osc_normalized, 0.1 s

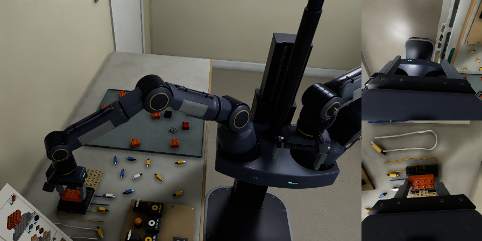R 377 -706 66, 0 -1 -100, 2 -100 1, 63. L 308 -21 264, 0 0 -100, 0 -100 0, 110. Base. Camera 945 -304 906, -77 -7 -64, -12 99 4

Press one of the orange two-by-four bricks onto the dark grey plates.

[0.000, 0.000, 0.000, 0.000, 0.000, 0.000, 0.04, 0.000, 0.000, 0.000, 0.000, 0.000, 0.000, -1.00, 0.000, 0.000, 0.000]
